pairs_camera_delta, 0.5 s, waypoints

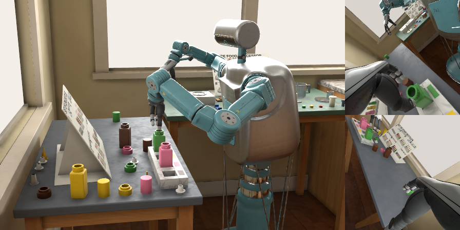R -32 -153 2090, -1 96 27, -81 15 -57, 96, tips 15 -12 123, 21 106 124, 4 106 125. L -59 39 1557, -1 96 27, 22 26 -94, 58, tips 15 -10 124, 22 -83 126, 4 -83 125. Base. Camera 588, 1 -96 -26

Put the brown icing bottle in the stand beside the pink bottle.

R: position x=+0 y=+0 z=+0 | L: position x=-76 y=-31 z=+60 rotation rx=+0.1 ry=-33.5 rz=-9.7 grip=+1 thumb thumb_x=+0 thumb_y=+0 thumb_z=+0 index index_x=+0 index_y=+0 index_z=+0 middle middle_x=+0 middle_y=+0 middle_z=+0
